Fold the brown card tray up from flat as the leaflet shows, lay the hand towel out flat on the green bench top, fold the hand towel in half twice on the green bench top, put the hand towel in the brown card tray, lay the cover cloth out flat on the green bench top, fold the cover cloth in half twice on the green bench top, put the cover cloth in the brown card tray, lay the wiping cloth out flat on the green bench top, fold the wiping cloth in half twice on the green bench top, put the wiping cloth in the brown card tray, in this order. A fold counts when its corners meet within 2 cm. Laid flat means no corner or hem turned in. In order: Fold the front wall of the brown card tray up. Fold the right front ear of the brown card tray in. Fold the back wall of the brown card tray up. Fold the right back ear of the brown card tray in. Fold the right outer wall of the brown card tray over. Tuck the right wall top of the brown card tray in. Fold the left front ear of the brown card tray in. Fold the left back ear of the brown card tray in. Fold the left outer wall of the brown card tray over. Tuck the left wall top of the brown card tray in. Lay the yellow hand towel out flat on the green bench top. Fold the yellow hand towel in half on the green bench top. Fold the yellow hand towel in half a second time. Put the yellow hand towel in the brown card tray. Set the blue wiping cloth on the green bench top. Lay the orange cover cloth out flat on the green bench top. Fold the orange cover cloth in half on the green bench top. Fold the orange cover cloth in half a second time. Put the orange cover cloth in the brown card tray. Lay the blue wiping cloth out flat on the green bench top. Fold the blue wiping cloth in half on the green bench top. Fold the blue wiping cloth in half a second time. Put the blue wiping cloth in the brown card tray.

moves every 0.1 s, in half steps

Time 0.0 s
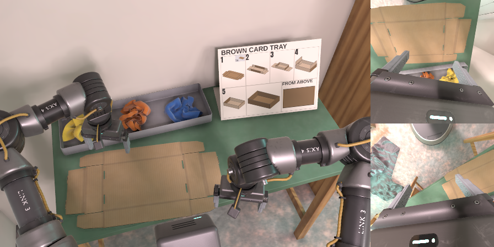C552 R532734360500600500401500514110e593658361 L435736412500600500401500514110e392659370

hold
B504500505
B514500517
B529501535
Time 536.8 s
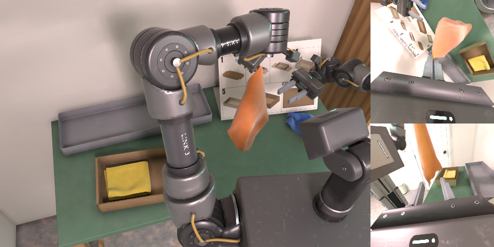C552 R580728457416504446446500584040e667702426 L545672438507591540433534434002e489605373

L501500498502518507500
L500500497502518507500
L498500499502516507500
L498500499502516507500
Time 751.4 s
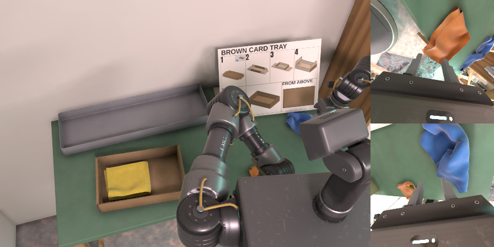C552 R618772460466594494591534525043e682693420 L572787399534585539541449575050e529698422

L495504493513512503500
L497502495511510502503e555496482
L497504497510508501500
L498504499507506501497
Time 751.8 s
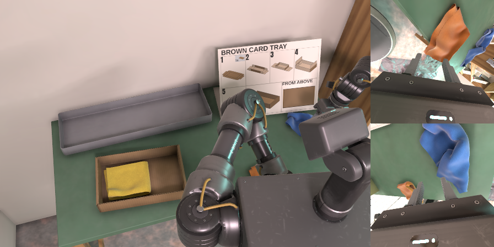C552 R618773459466594494591534525043e682693420 L571788397537582544548443567053e540698418

L500510500506504500500
L500518500506504500500
L500524500
L500528500504502501500
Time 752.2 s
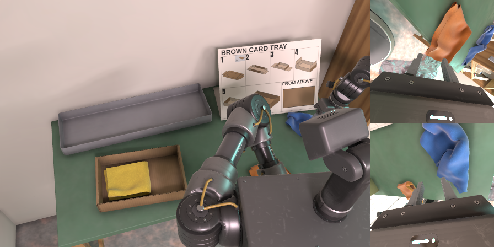C552 R618772460466594494591534525043e682693420 L571791397539580546550440562048e542701417

L500528503503502500500
L503526503503502500500
hold
hold
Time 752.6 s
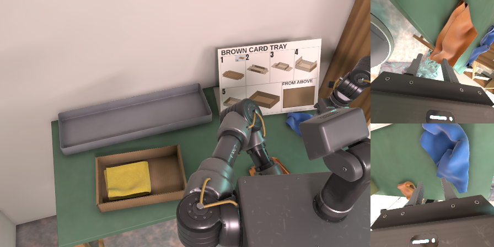C552 R618773460466594494591534525043e682693420 L572796398539579547551439561048e538707418

L498500499
hold
hold
L505504504500500500509e469512508
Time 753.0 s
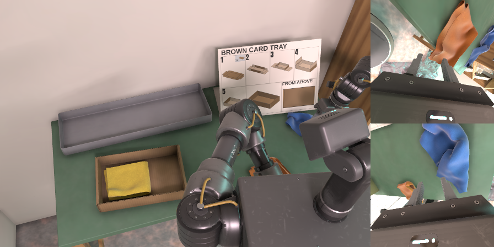C552 R618772460466594494591534525043e682693420 L572796398539579547551439561048e537707418

L509508508500500500522
L511512512e423532515
L512512516498500499525e414536513
L517508523e413536509
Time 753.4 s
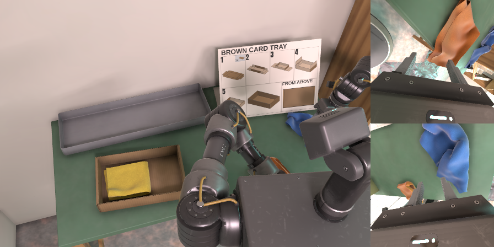C552 R618773460466594494591534525043e682692420 L574798400538580547551439561080e524713420

L523504528501500498506e428528504
L528500532
L528498529501502498480
L517486517
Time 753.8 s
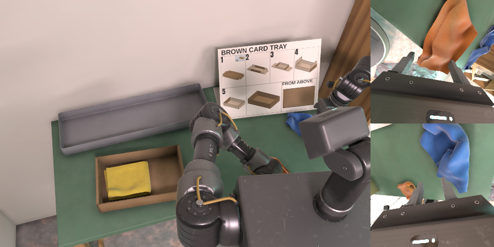C552 R618772460466594494591534525043e682692420 L579799406539579547551439561085e515715421

L503476505498500499460
L493476496498500499474
L490480496500500500474
L490484499
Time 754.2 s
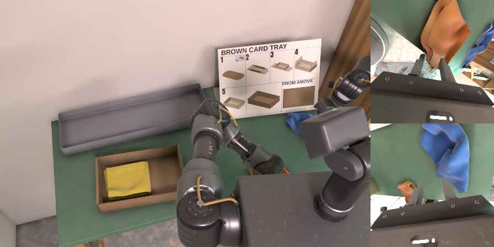C552 R618772460466594494591534525043e682692420 L578794407539579547551439561030e515712422

L496488502
L497494503
hold
hold
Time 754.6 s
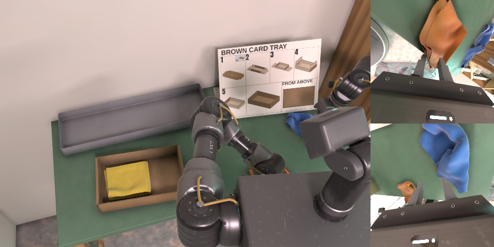C552 R618772460466594494591534525043e682692420 L578793407539579547551439561030e515710422

hold
hold
L498502499500500500493
L498502499500500500486
L498502499
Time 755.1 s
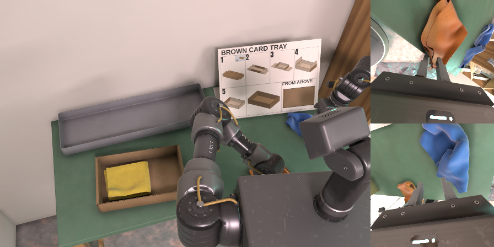C552 R618772460466594494591534525043e682692420 L577793407539579547551439561016e515711422

L498502499500500500490
L497502497
hold
hold
L498500499
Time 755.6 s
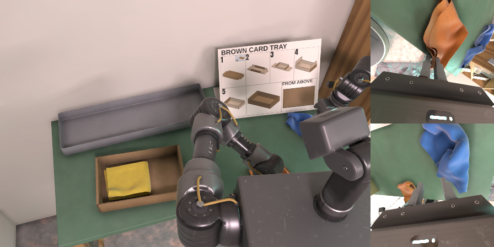C552 R618772460466594494591534525043e682692420 L577793407539579547551439561010e515711422

L498500499500500500497
hold
hold
hold
L500502497500500500495
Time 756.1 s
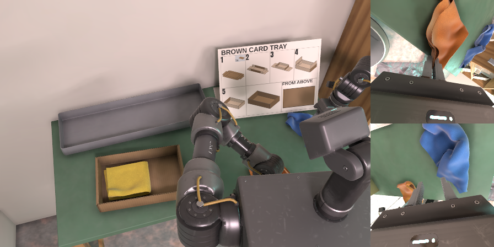C552 R618772460466594494591534525043e682692420 L577793406539579547551439561004e515711422

L498502496
L497504495
hold
hold
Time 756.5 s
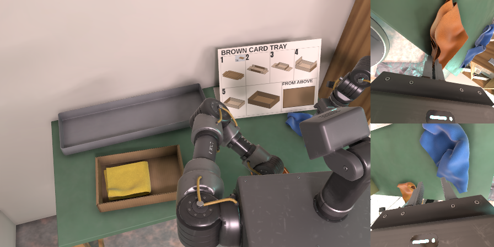C552 R618772460466594494591534525043e682692420 L576794406539579547551439560003e515712422

L500500500
L502496501
L502488504499500502500
L502478507497500503500
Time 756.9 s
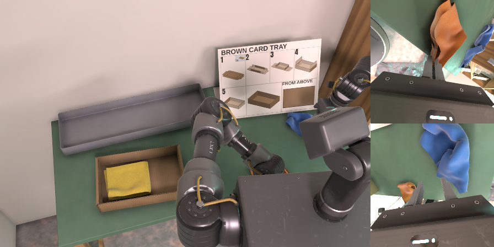C552 R618772460466594494591534525043e682692420 L577792406539579547551439561003e515711422

L502468510495500503500
L504460514495500503500
L504458517495500506500
L504462514496500505500
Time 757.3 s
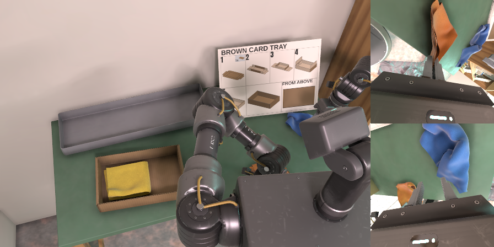C552 R618772460466594494591534525043e682692420 L577784409536582544553443563003e517702424

L504468511497500503500
L502480507
L499490504499500502500
hold
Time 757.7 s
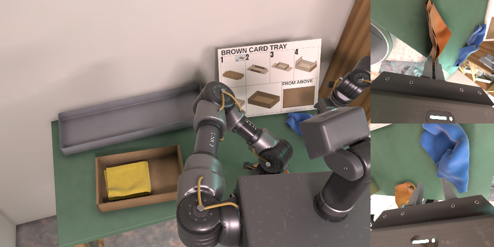C552 R618772460466594494591534525043e682692420 L578781410536583543554444563003e517696424

hold
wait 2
R494500498 L499488504499500502500
R491500495497500503500 L499474510496500502500
R487498494498502506500 L497462516495500503500
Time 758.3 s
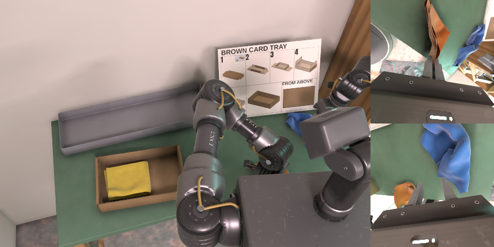C552 R617772459465594494590535524043e682692420 L578779411535584542554446564003e516694425

R484496494498502506500 L494460519495500503500
R481496491498502506500 L493454520495502506500
R479496490498502509500 L493448520493502508500
R477496490496502510500 L492438525491502508500
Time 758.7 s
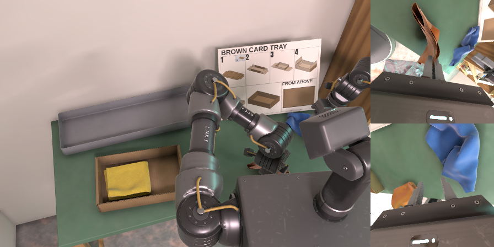C552 R614772458462592493589539523043e682694419 L576771415533586539556449565003e512684425

R475496489496502510500 L491434529489502509500e464430495
R472494489495502512500 L481428534488506511500
R469494489495504512500 L471424536485510514500
R469494489494504513500 L459426535484512512500
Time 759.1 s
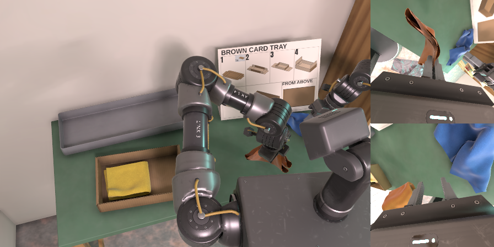C552 R609771456454588491586547520043e683696419 L573755422527592530563460567003e502670424

R469496487494502513500 L447432533485512514500
R471494488495502512500 L427442529487510512500
R472494489496502510500 L410448525489508512500e415456473
R474496490496502510500 L395458520491508511500
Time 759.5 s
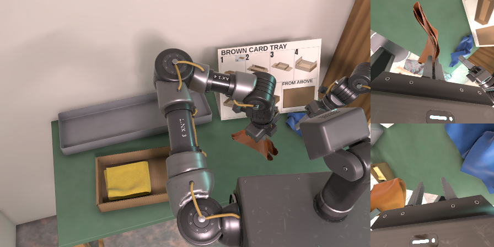C552 R603770453447584489582555516043e683699419 L559743428521596519570472565003e486660420

R475496492496502510500 L388464516492508509500
R478496492496502507500 L390474513493508508500
R482496493498502506500 L399482510493508508500
R487496494498502506500 L410488509495508506500e429490462
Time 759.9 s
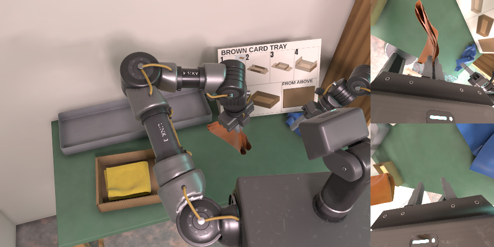C552 R598769452442581488579559514043e683701418 L537737431517598514575478562003e467657412

R493498496498502506500 L418492509496508505500e439482460
R496498499 L429494505499506504500e451476462
L438496501499506504500
L443498501497504503500
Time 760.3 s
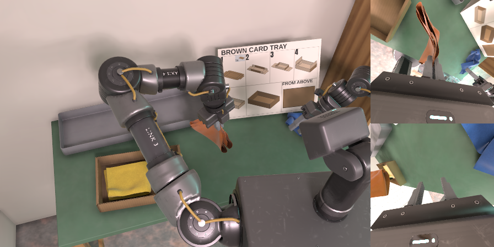C552 R597769451440579487578561512043e683702418 L522736432515598511579482559003e456654405

L451500502497504503500
L456500504
L463500503499504502500
L477500502
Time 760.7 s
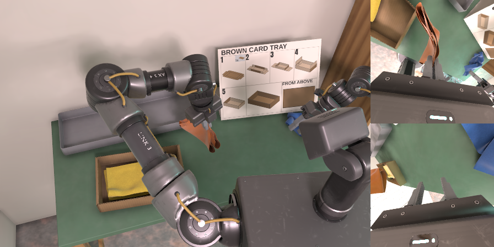C552 R597769451440579487578561512043e683702418 L514736432514599510580483557003e449655401

L490500499
L498500499502500501500
hold
hold
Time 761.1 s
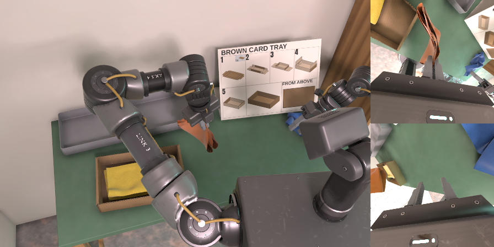C552 R597769451440579487578561512043e683702418 L512736432513599510581483557003e448656400

hold
hold
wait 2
R490498496 L491502495503502497500e485498487
R480494493 L479502487502502494500
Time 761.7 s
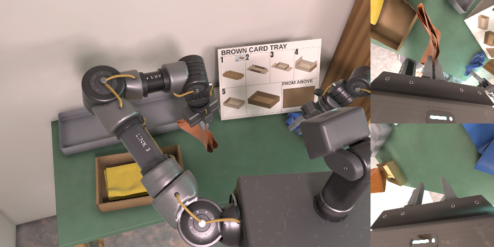C552 R596769451440579487578562512043e683702418 L511736432515598511581482556003e448655399

R469492489 L469502481505502491500
R464490490500500503500 L463502478506504490500
R455488488 L457504476508504488500
R451488486 L454508473509506487500
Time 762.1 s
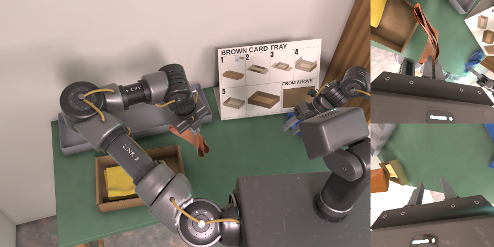C552 R588767449439578487577562512043e680703420 L503737428522596515580473553003e437659390

R445484484499500502500 L448512471512506484500
R441482483 L443514469511506481500
R439482482 L437518466511506478500
R442482484500498503500 L437522466514506478500
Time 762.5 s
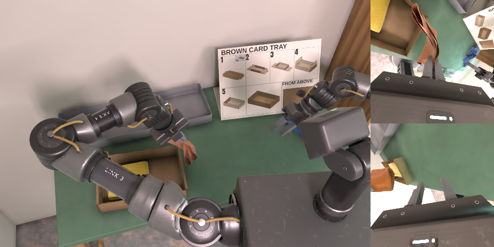C552 R576763446438578487577563512043e673703423 L492740421536591521578458547003e421670371

R452484488 L444528470514506478500
R461486490 L451532474513506479500
R470490492 L456536478511506481500
R477492493 L462536480510504482500
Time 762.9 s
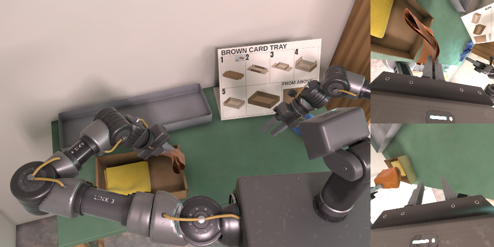C552 R569761444438577486576564513043e668703425 L482747416549583527573444539003e412682349

R487496497 L469536484509504484500
L475532486507504485500
L479528490506502487500
L485522493506502490500
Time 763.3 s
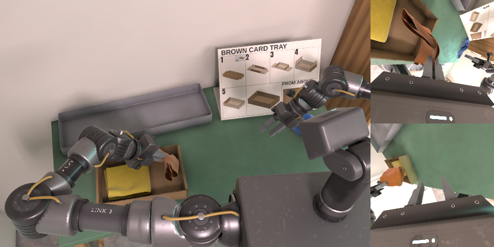C552 R567760443438577486576564513043e666703426 L477752414557577530568436535003e410688338

L491514495
L497504497
hold
hold
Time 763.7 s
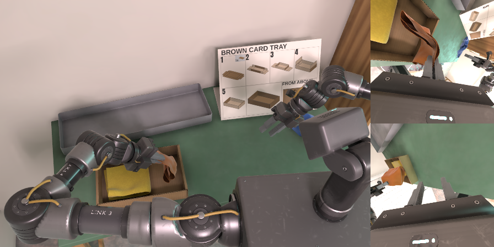C552 R567760444438577486576564513043e666703426 L476754413559575531567434534003e410689336

hold
hold
hold
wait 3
L502504507496500505500
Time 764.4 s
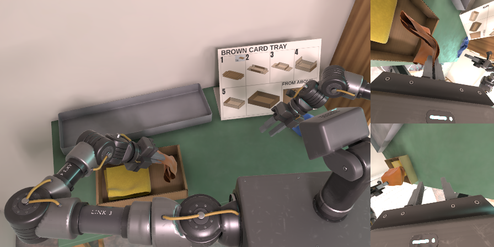C552 R568760444438577486576564513043e666703426 L476754413559575530567434534003e410689336

L505506512494500510500
L506510518491500516500
L507514519491500519500
L507520519490500521500
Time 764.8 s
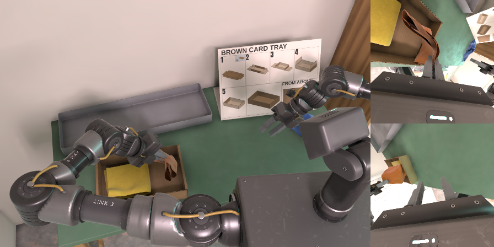C552 R568760444438577486576564513043e666703426 L477756416551582526573442537003e411687345

L508526515490500521500
L505532510493500518500e515486556
L502536507493500515500
L500540503495500512500
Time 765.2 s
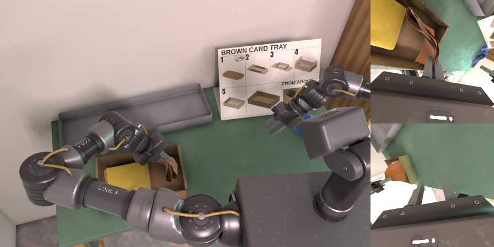C552 R568760444438577486576564513043e666703426 L478763419540589520579455541003e413684356

L498546499495500509500
L497544497
L496538499
L492534493503500497500
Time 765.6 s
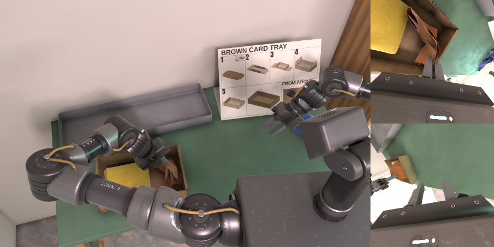C552 R568760444438577486576564513043e666703426 L477772419538591519581458541003e415686361

L489530491505500494500
L486524488505500491500
L486518488505500491500
L487512491505500491500
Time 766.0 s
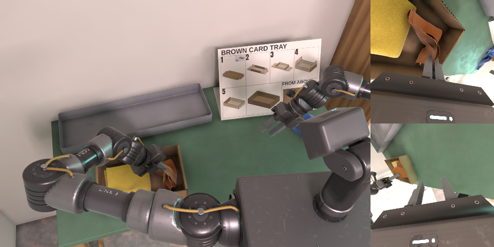C552 R567760443438577486576564513043e666703426 L475777416543588522578452540003e413689355

L489510491504500493500
hold
hold
hold
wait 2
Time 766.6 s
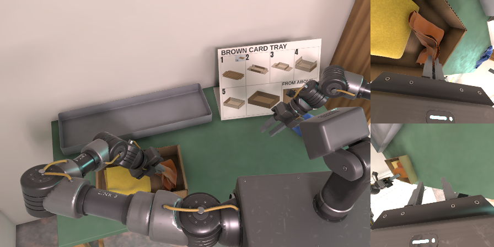C552 R568760444438577486576564513043e666703426 L474778416545586523577449539003e412690352

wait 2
L498502496501500498500
L495506493501500496500
L491510489502500494500
L486512488504500493500
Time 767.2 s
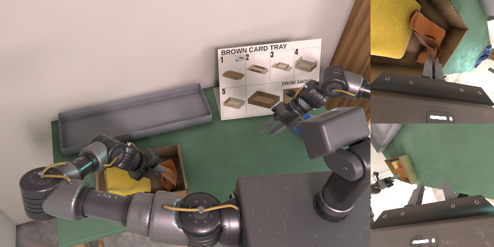C552 R568760444438577486576564513043e666703426 L473779414547585524576447539003e412691350

L483514486505500491500
L480516483506500490500
L480516483508500488500
L479516482507500485500
